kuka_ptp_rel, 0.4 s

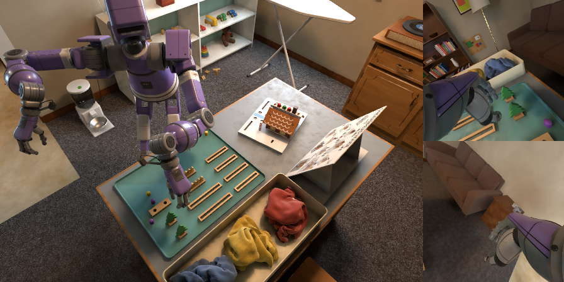R joints 140 86 -105 127 -119 79 -112, 458 -367 1002, 0 0 -100, 90 -43 0, 34, tips 15 22 125, 24 71 126, 6 71 125, -10 40 66. L joints 84 19 -33 81 10 -97 65, 676 193 947, 12 -11 -99, -76 -65 -2, 27, tips 14 -26 124, 23 -68 126, 6 -68 125, -10 -40 66. Torso joints 399. Base. Camera 1143 317 1816, -65 1 -76, 1 100 -1

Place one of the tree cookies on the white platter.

R: GRIP(33.7)
L: PTP_REL {A1 1.88, A2 -4.89, A3 -2.01, A4 -9.57, A5 -2.70, A6 5.58, A7 1.28}
L: GRIP(27.1)
